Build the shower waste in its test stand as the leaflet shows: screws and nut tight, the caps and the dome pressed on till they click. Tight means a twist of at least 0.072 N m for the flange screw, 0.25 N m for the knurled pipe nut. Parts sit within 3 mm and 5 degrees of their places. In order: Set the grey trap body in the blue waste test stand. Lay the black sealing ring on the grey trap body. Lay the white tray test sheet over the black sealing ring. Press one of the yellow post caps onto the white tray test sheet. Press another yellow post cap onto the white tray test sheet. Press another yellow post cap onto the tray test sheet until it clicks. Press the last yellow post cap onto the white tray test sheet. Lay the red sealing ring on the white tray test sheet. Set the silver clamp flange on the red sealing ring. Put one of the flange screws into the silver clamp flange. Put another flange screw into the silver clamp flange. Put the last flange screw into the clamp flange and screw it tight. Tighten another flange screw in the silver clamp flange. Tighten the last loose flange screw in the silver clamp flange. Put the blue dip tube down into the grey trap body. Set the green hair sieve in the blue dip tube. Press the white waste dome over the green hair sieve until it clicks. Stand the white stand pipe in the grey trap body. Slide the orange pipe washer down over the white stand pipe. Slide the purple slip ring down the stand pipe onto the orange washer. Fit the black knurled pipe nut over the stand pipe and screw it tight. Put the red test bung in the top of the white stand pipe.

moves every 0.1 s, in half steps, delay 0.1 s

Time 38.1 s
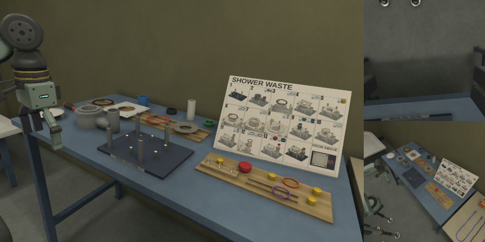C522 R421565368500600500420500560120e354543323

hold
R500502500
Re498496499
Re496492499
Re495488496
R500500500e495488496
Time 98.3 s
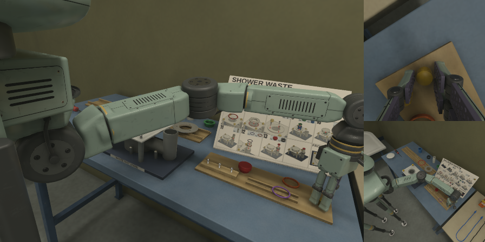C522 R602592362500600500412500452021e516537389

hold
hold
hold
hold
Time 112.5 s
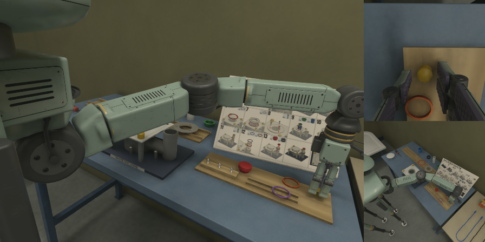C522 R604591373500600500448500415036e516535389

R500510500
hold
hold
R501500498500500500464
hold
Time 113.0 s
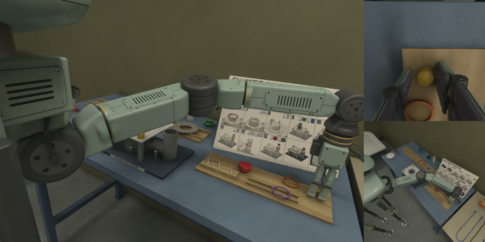C522 R604592373500600500448500415035e516535389

hold
hold
hold
hold
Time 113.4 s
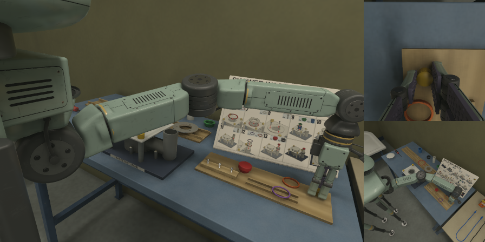C522 R604592372500600500448500415020e516535389

hold
hold
hold
hold
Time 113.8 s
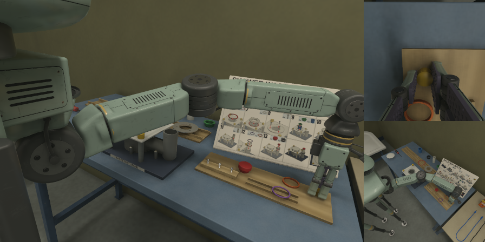C522 R604592372500600500448500415019e516535389

R499486502
R495468503
R472446514
R447434527
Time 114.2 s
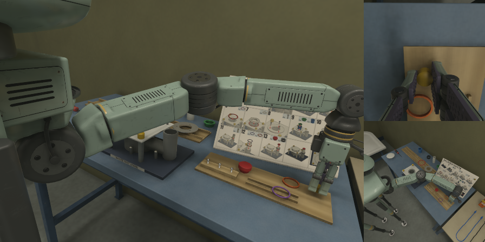C522 R602586373500600500448500415019e514532391

R420436545
R399444555
R387454561
R382460562
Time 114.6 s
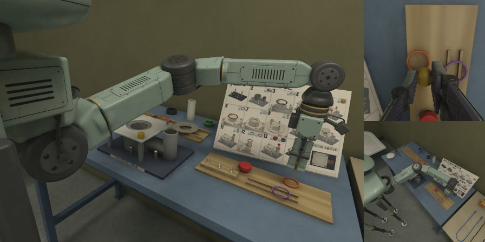C522 R586575382501600501448501415019e501525403

R380466563
R384470563
R381470566
R384472565
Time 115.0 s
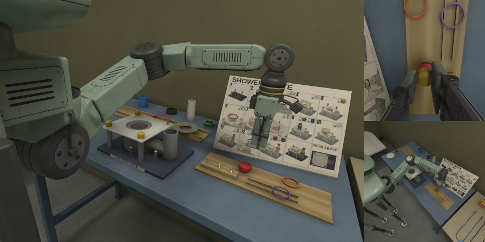C522 R562568395501600501448501415019e478519417

R384474563
R382474562
R382474564
R379474565
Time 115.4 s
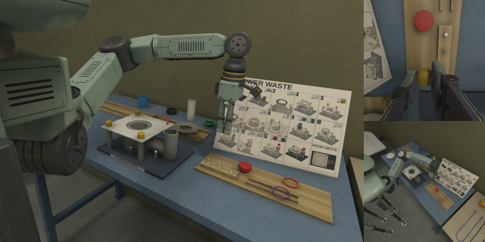C522 R535562409501600501448501415019e447516425

R379476565
R382480562
R383488560
R386498559
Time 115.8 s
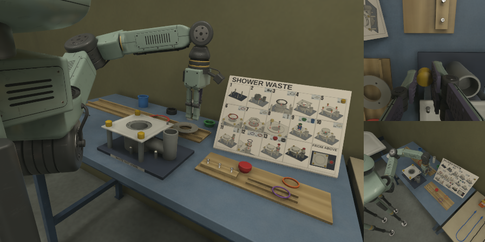C522 R511558422501600500448501415019e422518424

R400514553
R424530540
R456534523
R482528511
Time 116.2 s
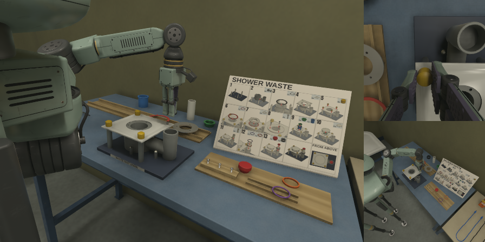C522 R495563431501600500448500415019e407524421

R497516503
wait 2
R500500500
hold
R500506500
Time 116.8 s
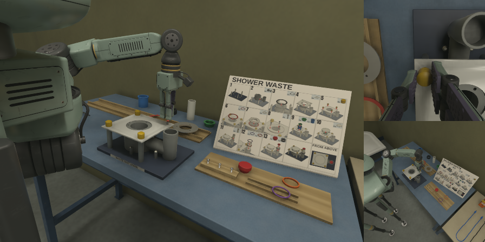C522 R494565431500600500448500415019e407525422

R498512499
R498514499
R500512500
R500510500
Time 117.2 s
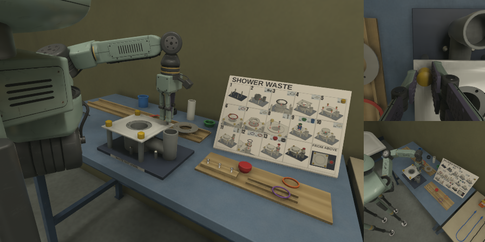C522 R494567431500600500448500415019e406526422

R500508500
R500506500
R500508500
hold
hold
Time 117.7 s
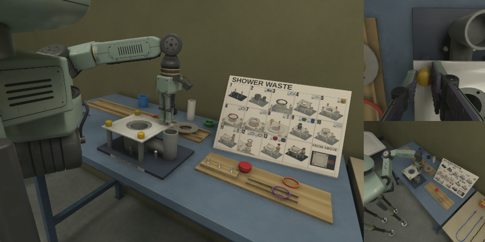C522 R494568431500600501448501414019e406527422

R501500498
R501492498
R500490500
R500492500
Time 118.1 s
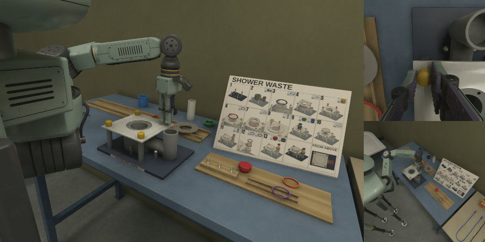C522 R494568431500600500448500414019e406527422

hold
R500498500
hold
hold
R501502498501500498500
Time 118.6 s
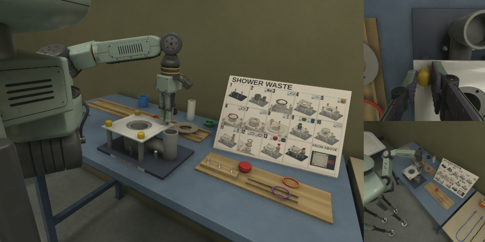C522 R494567431500600500448500415019e406526422

R501504498
R500506500
R500506500
R500508500
hold
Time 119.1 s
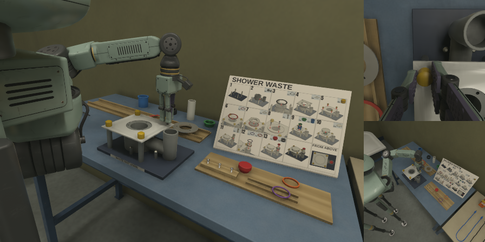C522 R494567431501600501448501415019e406527422

hold
R500506500
R500502500
R500500500
R500496500
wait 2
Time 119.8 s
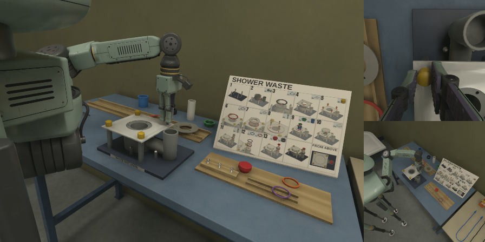C522 R494567431501600501448501415019e406527422

hold
R500502500
R500504500503500499500
R500506500
R499506502
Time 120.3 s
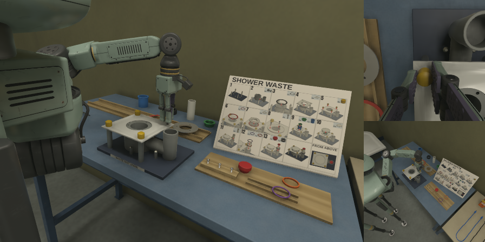C522 R494567431501600502448502415019e405527421

R501508503
hold
R501510503
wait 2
R499506502
R499502502
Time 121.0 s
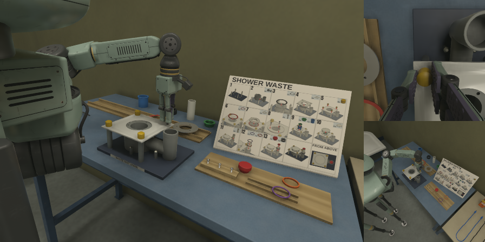C522 R494567431501600502448502415019e405527422

R499500502
R499498502
R500496500
hold
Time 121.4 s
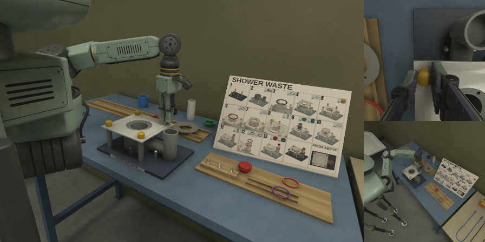C522 R494567431501600502448502415019e405527421

hold
hold
R501502503
R501506503
R499506502
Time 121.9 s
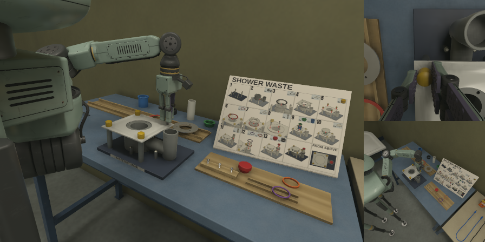C522 R494567431501600502448502415019e406527422

R498506499
R498508499
hold
R500510500
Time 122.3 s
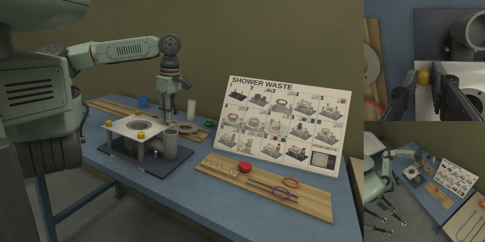C522 R494568431502600502448503415019e405527421

hold
hold
hold
R500504500
R501508498
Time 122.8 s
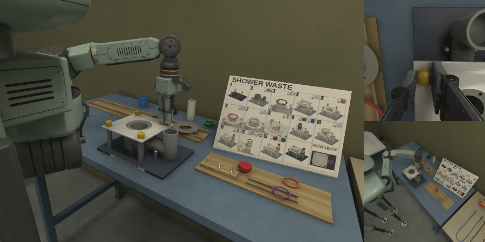C522 R494569431501600502448502415019e405527422

R503512499501500498500
R503514499
R503514499
R503518499
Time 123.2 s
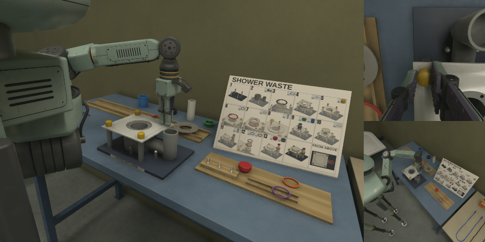C522 R494570431502600502448503415019e405528422

hold
hold
hold
R503516499498500499514
R503516499498500499512
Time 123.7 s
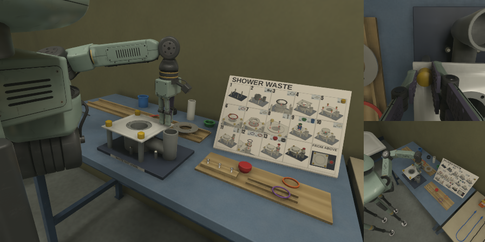C522 R494570431502600503448503414020e404528422

hold
hold
hold
hold
